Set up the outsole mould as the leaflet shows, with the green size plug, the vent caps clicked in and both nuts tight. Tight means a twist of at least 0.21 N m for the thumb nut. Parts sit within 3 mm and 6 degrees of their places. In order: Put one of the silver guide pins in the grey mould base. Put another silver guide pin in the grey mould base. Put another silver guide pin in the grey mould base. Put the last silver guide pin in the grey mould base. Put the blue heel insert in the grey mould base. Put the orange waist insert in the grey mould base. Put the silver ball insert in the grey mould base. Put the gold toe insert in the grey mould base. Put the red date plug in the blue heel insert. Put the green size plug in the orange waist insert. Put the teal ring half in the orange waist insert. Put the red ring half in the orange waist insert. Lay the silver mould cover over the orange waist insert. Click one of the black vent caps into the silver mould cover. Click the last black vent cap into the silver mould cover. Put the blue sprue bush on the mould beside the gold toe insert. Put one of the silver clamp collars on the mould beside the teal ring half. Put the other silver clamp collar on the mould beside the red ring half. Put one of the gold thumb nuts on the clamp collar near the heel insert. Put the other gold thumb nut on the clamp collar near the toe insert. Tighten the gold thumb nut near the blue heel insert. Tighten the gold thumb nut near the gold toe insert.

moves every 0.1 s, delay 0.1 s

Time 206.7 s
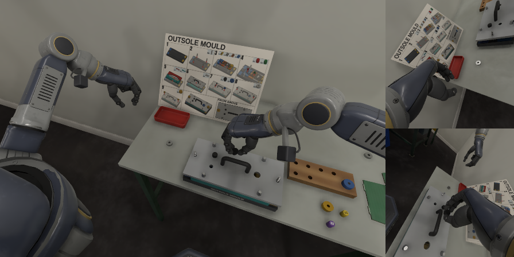C550 R533612324497600501410497544010t515533625i524557626m506559625r490542557l478541552e624556267 L449611370500600500410500456024t515473625i523434625m507434625r490460566l479461559e407594296

R471533501e482511523
R482535500e487517514
R491529499501500501500e493517507
R497521499e495511504
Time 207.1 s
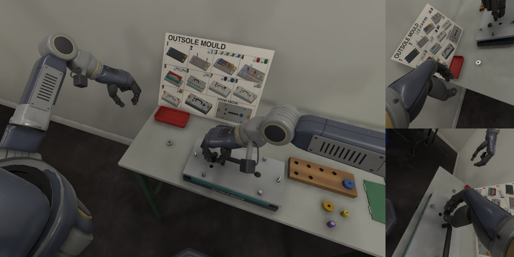C550 R521626324497600501410497544010t515533625i524557626m506559625r490542557l478541552e615560277 L449610370500600499410500456024t515473625i523434625m507434625r490460566l479461559e407594296

R500511499
hold
hold
hold
hold
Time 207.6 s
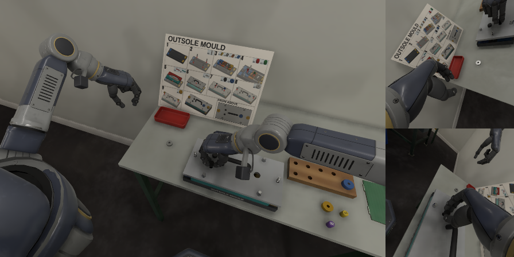C550 R521631325496600501410496544010t515533625i524557626m506559625r490542557l478541552e614563278 L449611370500600500410500456024t515473625i523434625m507434625r490460566l479461559e407594296

hold
hold
R501499498
hold
hold
R501500499
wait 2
R500501498
R500503498
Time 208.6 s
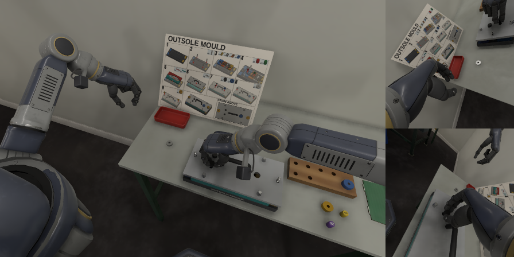C550 R521631325496600501410496544010t515533625i524557626m506559625r490542557l478541552e614563278 L449611370500600500410500456024t515473625i523434625m507434625r490460566l479461559e407594296

R500504498
R501503499
hold
R500501500
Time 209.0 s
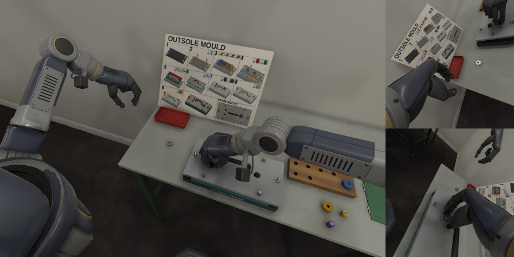C550 R521632325496600501410496544010t515533625i524557626m506559625r490542557l478541552e614564278 L449611370500600500410500456024t515473625i523434625m507434625r490460566l479461559e407594296

hold
R499500498
R499500497
R500501497
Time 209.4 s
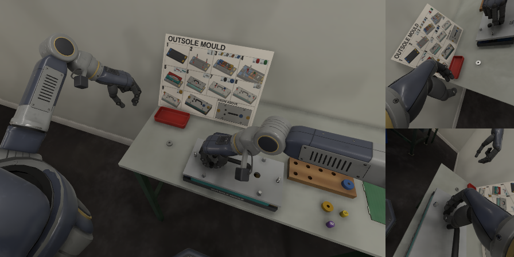C550 R521633325496600501410496544010t515533625i524557626m506559625r490542557l478541552e614565278 L449611370500600500410500456024t515473625i523434625m507434625r490460566l479461559e407594296

R502501498
hold
R501502499
R500504499
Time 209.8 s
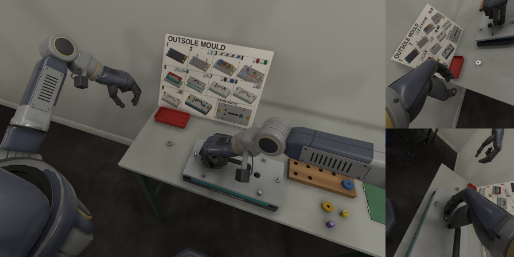C550 R521633324496600501410496544010t515533625i524557626m506559625r490542557l478541552e614565278 L449611370500600500410500456024t515473625i523434625m507434625r490460566l479461559e407594296

R500503499
hold
hold
Rt500504499i499497499m500498499
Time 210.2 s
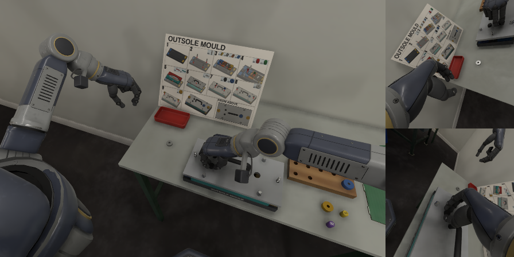C550 R521634324496600501410496544010t515533625i524557626m506559625r490542557l478541552e614566278 L449611370500600500410500456024t515473625i523434625m507434625r490460566l479461559e407594296

Rt500499500i500499500m500499500
Rt500498500i500502500m500501500
Rt500497500i500503500m500503500
Rt500496500i500504500m500504500
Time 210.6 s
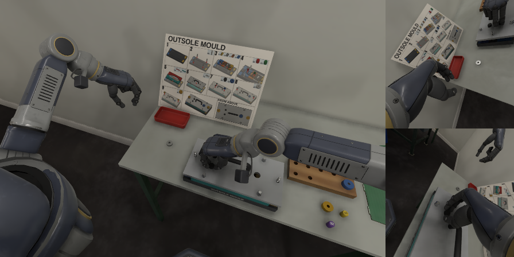C550 R521634324496600501410496544013t514531625i524558626m506560625r490542557l478541552e614566278 L449611370500600500410500456024t515473625i523434625m507434625r490460566l479461559e407594296

Rt500494500i500508500m500507500r500500502l500500502
Rt501494500m500504500l500500503
Rr500498506l500499503
Ri499501500l501498504
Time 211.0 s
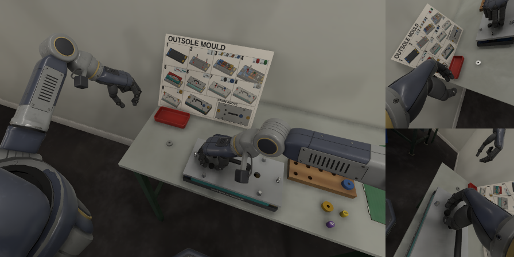C550 R521634324496600501410496544025t515526625i524566626m506566625r490542559l478541554e614566278 L449611370500600500410500456024t515473625i523434625m507434625r490460566l479461559e407594296

Rr499500503
Rr500500502l501499503
Rr500500502
Rl500500502
Rt501500500r500500502
Rr500500501
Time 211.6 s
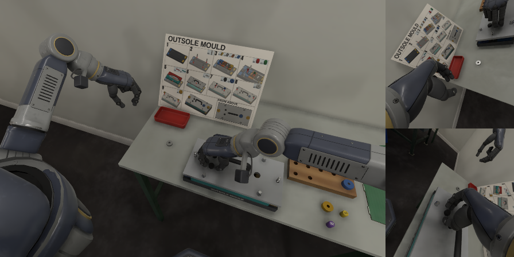C550 R521634324496600501410496544026t515525624i523566626m506566625r490540566l479539559e614566278 L449611370500600500410500456024t515473625i523434625m507434625r490460566l479461559e407594296

R501497499
R501492499
R499490500t500501500
R494493502t499502500
R491498503
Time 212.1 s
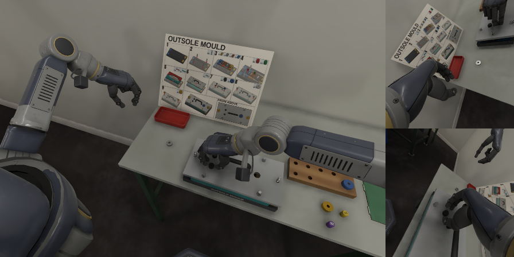C550 R521632325496600501410496544026t516526624i523566626m506566625r490540566l479539559e614564278 L449611370500600500410500456024t515473625i523434625m507434625r490460566l479461559e407594296

R492503503
R495506502
R499508500e495502504
R500510499
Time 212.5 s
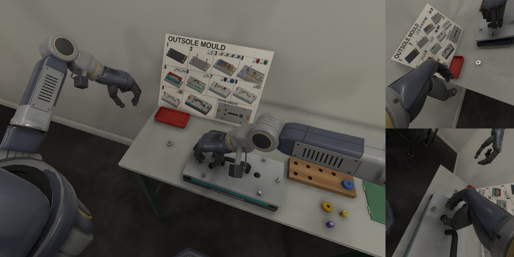C550 R517632326496600501410496544026t515525625i523566626m506566625r490540566l479539559e611565281 L449611370500600500410500456024t515473625i523434625m507434625r490460566l479461559e407594296

hold
Rt501503500
Rt501504500
hold
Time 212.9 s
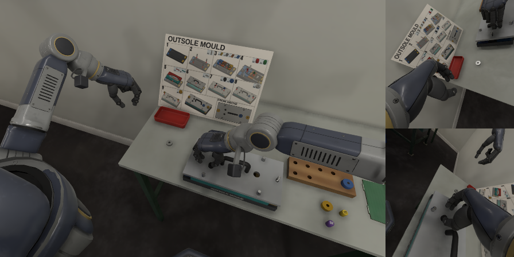C550 R517632327497600501410496544026t514525624i523566626m506566625r490540566l479539559e610564282 L449611371500600500410500456024t515473625i523434625m507434625r490460566l479461559e407594297

Rt501505500
hold
R501505499t501506500
R501500499
R504497497t501504500i500501500m500502500
R508497494t501503499
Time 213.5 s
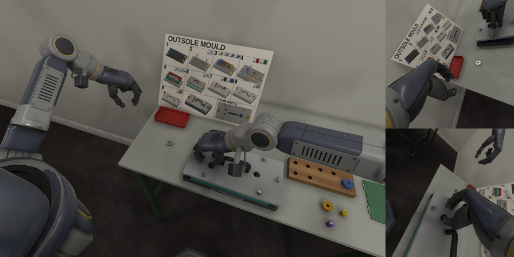C550 R518632327497600501410497544025t515527625i523566626m506566625r490540566l479539559e611564282 L449611371500600500410500456024t515473625i523434625m507434625r490460566l479461559e407594296

R510499493t500499499i500502500
R508503494t499496500
R505506496
R502508498
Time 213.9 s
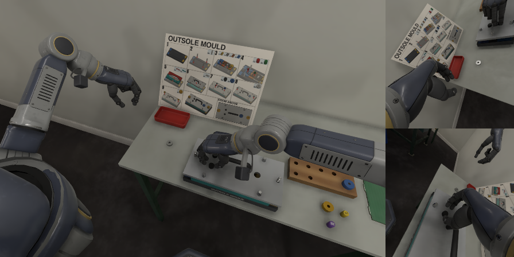C550 R521632325496600501410496544025t516528624i523568626m506568625r490540566l479539559e614564278 L449611370500600500410500456024t515473625i523434625m507434625r490460566l479461559e407594296

R501507499
hold
hold
Rt500506500i500494500m500495500
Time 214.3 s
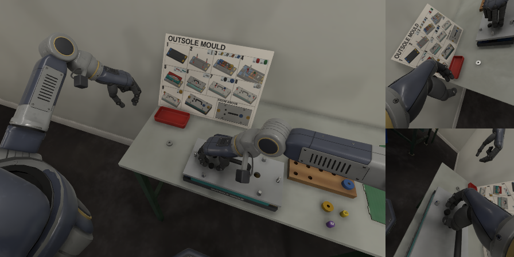C550 R521634324496600501410496544027t515526624i523569626m506568625r490540566l479539559e614566278 L449611370500600500410500456024t515473625i523434625m507434625r490460566l479461559e407594296

hold
Rt500506500i500493500m500495500
Rt500506500i500493500m500495500
Rt500506500i500493500m500495500
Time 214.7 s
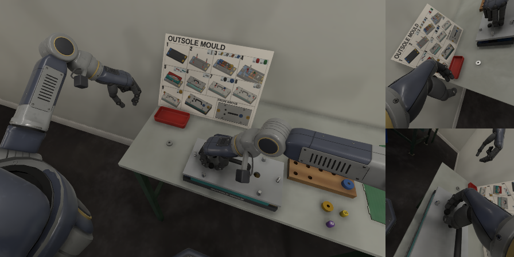C550 R521634325496600501410496544018t515530625i524562626m506563626r490540566l479539559e614566278 L449611370500600500410500456024t515473625i523434625m507434625r490460566l479461559e407594296

Rt500506499i500499499m500500499
Rt500506500
Rt500505499i499494499m500497499
Rt501506498i499491499m500494499r500500497l500501498
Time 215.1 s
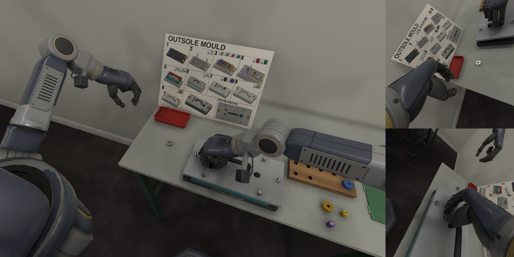C550 R521634324496600501410496544012t515534625i524561626m506563625r490540566l479539559e614566278 L449611370500600500410500456024t515473625i523434625m507434625r490460566l479461559e407594296

Ri499491498l501500497
Ri499493498r500500497l501500497
Rt501507498i499495498r500500497l501501498
Rm500497499r500500497l500501498
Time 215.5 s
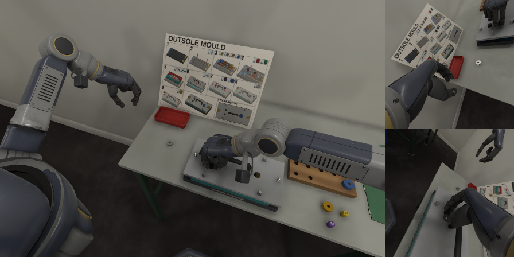C550 R521634324496600501410496544010t515534625i524558626m506560625r490540563l479539556e614566278 L449611370501600500410500456024t515473625i523434625m507434625r490460566l479461559e407594296

hold
Rr500501498l500501498
hold
R502499498
R502498499
R501497499
hold
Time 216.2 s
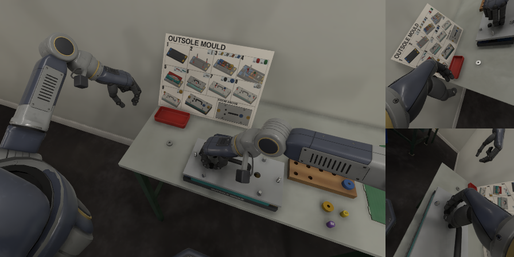C550 R521634324496600501410496544010t515534625i524559626m507561626r490541559l479541554e614566278 L449611370500600499410500456024t515473625i523434625m507434625r490460566l479461559e407594296

R501497498
hold
R501498499
Rm500496499
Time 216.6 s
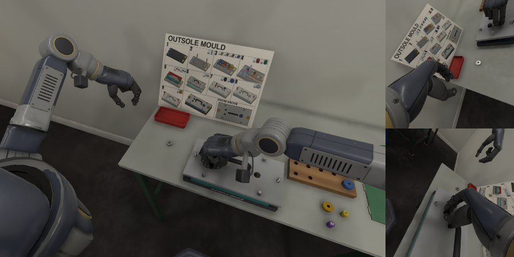C550 R521633324496600501410496544009t515535624i524558626m507561626r490541559l479541554e614566278 L449611370500600500410500456024t515473625i523434625m507434625r490460566l479461559e407594296

Rt500504499
hold
Rt500502499i499498499m500498499
Rt500501500i500501500m500501500
Rt500499500i500502500m500502500
Rt500497500i500503500m500503500
Rt500496500i500504500m500504500
Rt500492500i500509500m500507500r500500502l500499501
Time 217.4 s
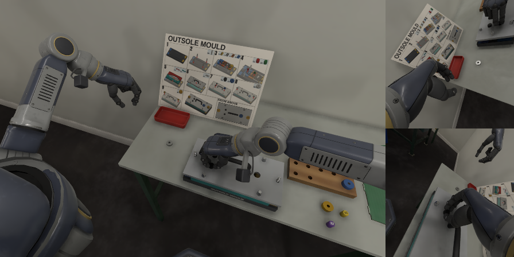C550 R521633324496600501410496544011t515535624i524559626m507562626r490541559l479541554e614565278 L449611370500600500410500456024t515473625i523434625m507434625r490460566l479461559e407594296

Rt500494500i500509500m500504500l500500502
Ri500505500l499500503
Ri500501500r500500502l500500503
Ri500499500
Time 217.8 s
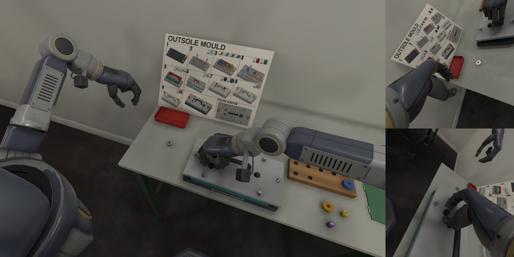C550 R521633325496600501410496544025t515528624i524568626m507567626r490541561l478541555e614566278 L449611370500600500410500456024t515473625i523434625m507434625r490460566l479461559e407594296

Rr500500502
Rr499500502l500500501
hold
Rr500500502
Rl500499501
R501493499r500499501e501494500
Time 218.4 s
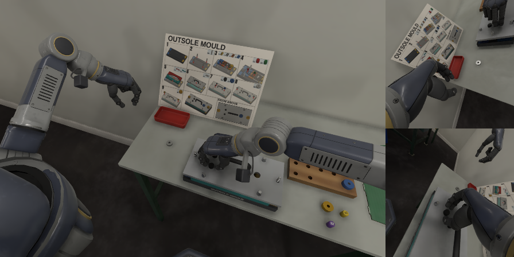C550 R521633324496600501410496544025t515527624i524567626m507567626r490541565l478540558e614565278 L449611370500600500410500456024t515473625i523434625m507434625r490460566l479461559e407594296

R502481498r500499501e501486500
R508469498500501500500t500499500m500501500l501499501
R519460497500504500500
R531461495500506500500t500497500i500502500m499502500
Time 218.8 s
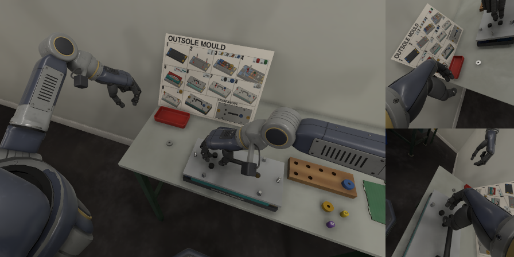C550 R524623324496600501411496546025t515527624i524567626m507568626r490540566l478539560e616560277 L449611370501600499410500456024t515473625i523434625m507434625r490460566l479461559e407594296

R541468494499508499500e522481469
R548478493499510499500t500497500i500503500m500503500e523486463
R551486493500511500500e522491458
R553492493500511500500t500497500i500503500m500503500
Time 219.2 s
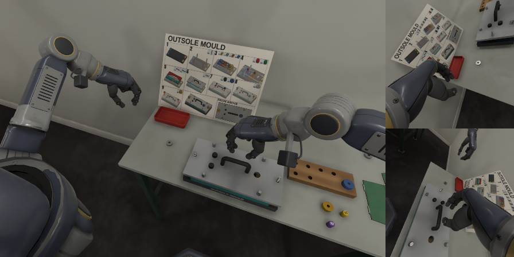C550 R542611323497600501418497557031t515524624i524570626m506570626r490540566l479539560e626553263 L449611370500600500410500456024t515473625i523434625m507434625r490460566l479461559e407594296

R554496494499511499500
R554501494499511499500t500497500i500503500m500502500e512502461
R553505493499511500500e509503462
R553507493499511499500t500497500i500502500m500502500e507506464
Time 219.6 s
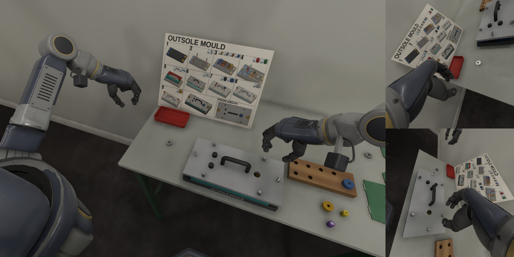C550 R566610321498600501429498570037t515521624i524573626m506573626r490540566l479539560e634552244 L449610370500600500410500456024t515473625i523434625m507434625r490460566l479461559e407594296

R553508494499511499500t500498500e505509467
R554510494500511499500t500498500i500502499m500503499e502509471
R553513493500511499500e501510472
R553515493499511499500t500498500i500502500m500502500e500511477
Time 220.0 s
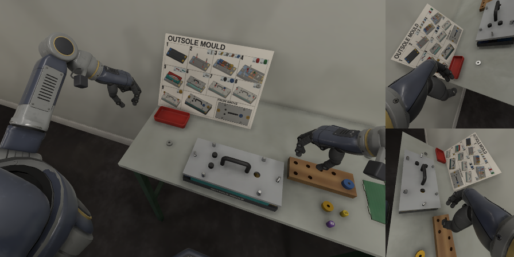C550 R590614319499600501442499581041t515519624i524575625m506575625r490540566l479539560e636555228 L449611370500600500410500456024t515473625i523434625m507434625r490460566l479461559e407594296

R552516494499511500500t500499500e499510482
R550518494499511500500e499511483
R549521493500510499500e498514487 Le499498500
R546524494500509499500e498516492
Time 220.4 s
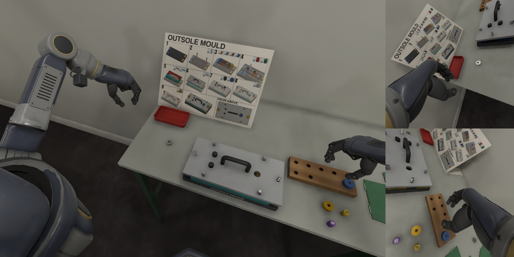C550 R612621317499600500457500590044t515518624i524577625m506577625r490540566l479539560e636559219 L449610370500600500410500456024t515473625i523434625m507434625r490460566l479461559e407593296

R541527494500509499500e498515496
R530527495499507499500
R518521498500504499500
R507514499
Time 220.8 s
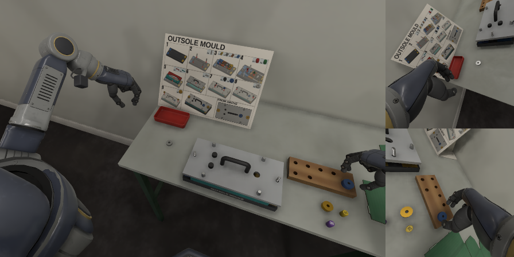C550 R628634315499600499467501594044t515518624i524577625m506577625r490540566l479539560e635568216 L449611371500600500410500456024t515473625i523434625m507434625r490460566l479461559e406594296

R502506499
hold
R500499499500500500500
hold
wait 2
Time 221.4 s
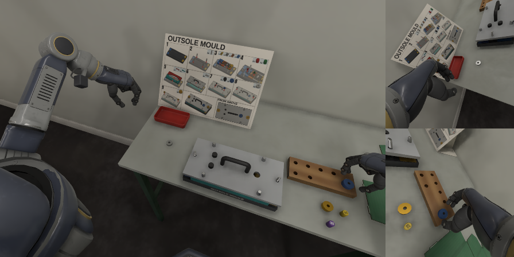C550 R630636315500600499468500595044t515518624i524577625m506577625r490540566l479539560e635571216 L449611370500600500410500456024t515473625i523434625m507434625r490460566l479461559e406594296

R499499499
R499503499
R500510499
R500514500
R500513500
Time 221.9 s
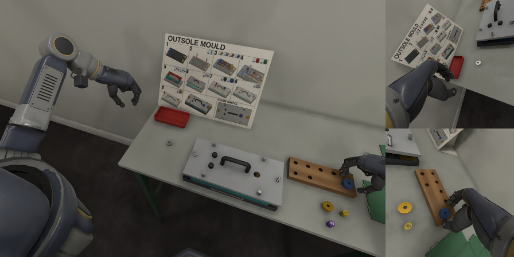C550 R630639315500600499468501595044t515518624i524577625m506577625r490540566l479539560e635572216 L449611371500600500410500456024t515473625i523434625m507434625r490460566l479461559e407594296

R500509499
R499504499
hold
hold
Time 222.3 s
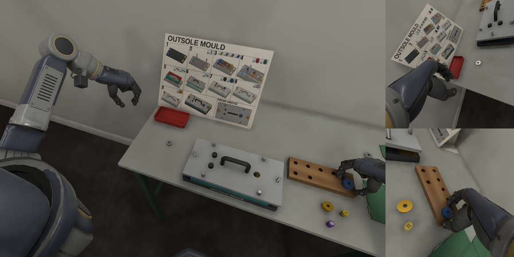C550 R630643315500600499468500595044t515518624i524577625m506577625r490540566l479539560e634575216 L449611370500600500410500456024t515473625i523434625m507434625r490460566l479461559e406594296

Rt500505500i499495500m500495500
hold
Ri500495500m500495500
Rt500504500i500495500m500495500
Ri500495500m500495500
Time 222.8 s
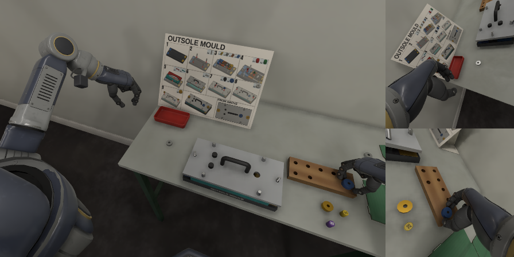C550 R629643315500600499468500595035t515522624i523572625m506572625r490540566l479539560e634575216 L449611370500600500410500456024t515473625i523434625m507434625r490460566l479461559e406594296

Rt500504500i500495500m500495500
Rt500504500i500495500m500495500
Rt500499500i500499500m500495500
Rt500502499i500498499m500499499
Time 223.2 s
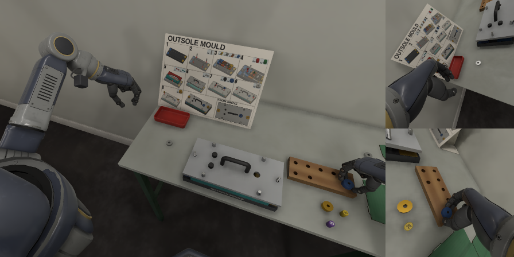C550 R629643315500600499468500595027t515524625i524567626m506566626r490540566l479539560e634575216 L449611370500600500410500456024t515473625i523434625m507434625r490460566l479461559e406594296

Rt501507499i499497499m500498499r500500498l500501499
Rt501513498i499495499m500497498r500500497l501500497
Rt501511498l501500497
Rt501511498i500494499m500495499r500500497l501500497
Rm500495498r500500497l501500497
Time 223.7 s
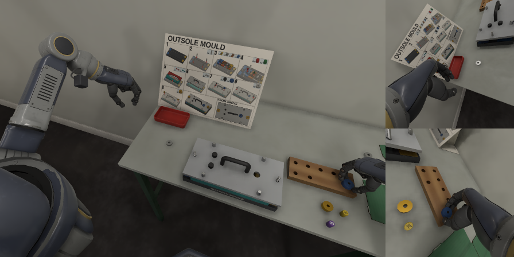C550 R629643315500600499468500595025t515526624i524566626m506566625r490540563l479539557e634575216 L449611371500600500410500456024t515473625i523434625m507434625r490460566l479461559e406594296

Rr500500497
Rr500500497l500500498
hold
R499500499r500501497l500501498e501496502
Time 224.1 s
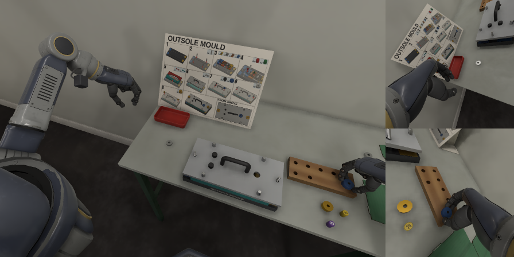C550 R629643315500600499468500595025t515525624i524566626m506565625r490540560l479539554e634575216 L449611370500600500410500456024t515473625i523434625m507434625r490460566l479461559e406594296

hold
hold
Rr499501499l500501499
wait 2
R500499499r500501499l500501499
R500497499
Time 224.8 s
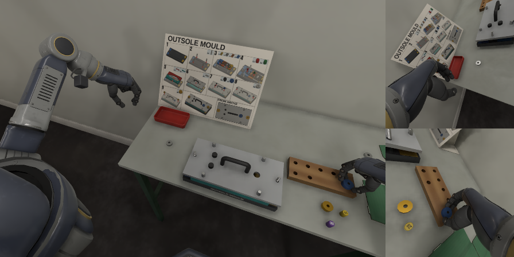C550 R629643315500600499468500595025t515525624i524566626m506565625r490541557l479541552e634574217 L449611371500600500410500456024t515473625i523434625m507434625r490460566l479461559e407594296

R500494500
R500492500r500501499
R498489499
R495484499
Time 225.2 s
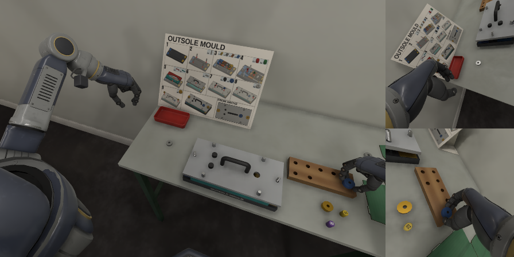C550 R629641315500600499468500595025t515525625i524566626m506565625r490542556l478542551e634573216 L449611370500600500410500456024t515473625i523434625m507434625r490460566l479461559e406594296

R483478500
R470475501e503479500
R460477501e503477503
R455481501e503476507
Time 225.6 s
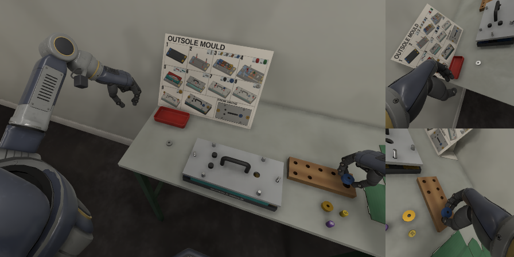C550 R622632316500600500468500595025t515525625i524566626m506565625r490543556l478542551e635567216 L449611370500600500410500456024t515473625i523434625m507434625r490460566l479461559e406594296

R452485502
R450488502
R450490502
R450493502
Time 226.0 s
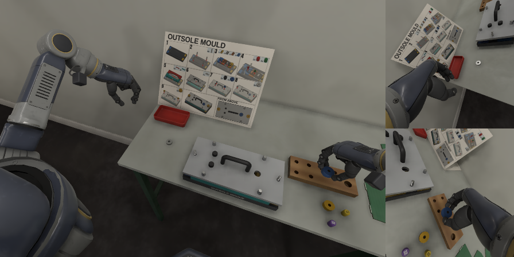C550 R602624316500600499467501595025t515525625i524566626m506565625r490543556l478542551e636555220 L449609370500600500410500456024t515473625i523434625m507434625r490460566l479461559e406593296

R449494502e500487530
R449496502
R450499502
R451503502
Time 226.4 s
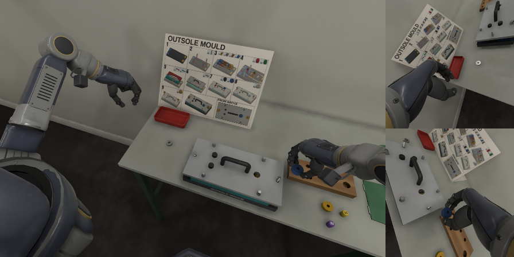C550 R579623317500600499467501594025t515525625i524566626m506565625r490543556l478542551e636552233 L449611371500600500410500456024t515473625i523434625m507434625r490460566l479461559e407594296

R455506503e492516540
R461510502e491516537
R475513501
R487513500
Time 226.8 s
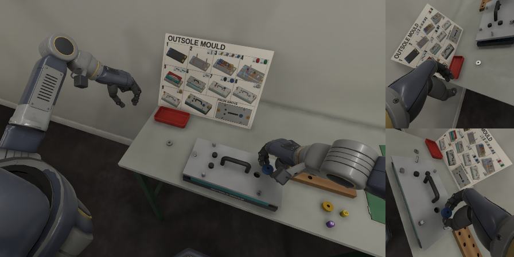C550 R560626318500600499468501595025t515525625i524566626m506565625r490543556l478542551e632558250 L449611370500600500410500456024t515473625i523434625m507434625r490460566l479461559e407594296

R495508499
hold
Rt502511497i498494498m500496499
hold
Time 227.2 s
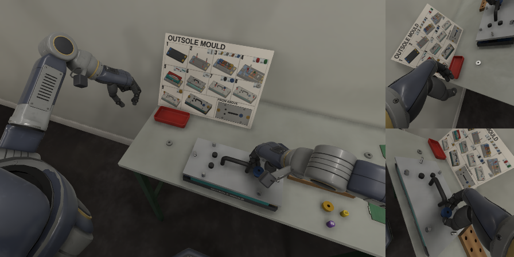C550 R556630318500600499468501595025t515525625i524566626m506565625r490543556l478542551e631562253 L449610370500600500410500456024t515473625i523434625m507434625r490460566l479461559e407593296

hold
R501501499
R501503499
R502503498
